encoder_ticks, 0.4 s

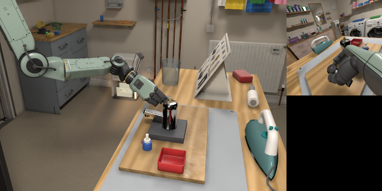R joints -24 8 78 -56 -59 138, 685 95 95, 75 16 -65, 21 -98 0, 21, tips 19 27 149, 21 81 150, 8 54 76, -14 52 68. Torso joints 841. Base. Camera 521 -963 607, 6 91 -42, 100 -6 0
1777,2141,2931,1408,1376,3617,21,19,27,149,21,81,150,8,54,76,-14,52,68,841,0,0,2048

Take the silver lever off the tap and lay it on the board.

1741,2185,2787,1354,1400,3735,6,21,46,145,23,63,145,8,53,77,-14,52,68,841,0,0,2048
